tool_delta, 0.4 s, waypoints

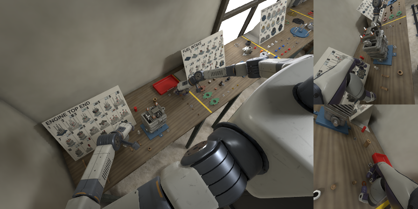R 179 942 688, 0 100 0, -100 0 5, 14, tips 17 26 107, 17 67 108, 6 44 74, -10 40 66, -21 39 59. L -152 780 296, 0 100 0, -22 0 -98, 81, tips 15 2 124, 24 -95 125, 6 -95 125, -10 -40 66, -21 -39 59. Base. Camera 950, 0 84 54, 100 0 0

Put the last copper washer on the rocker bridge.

R499499514500500500501t500499499i501500500m500500500r500500500l500500500 L500500500500500500501t500500500m500500500r500500500l501500500 B500500500
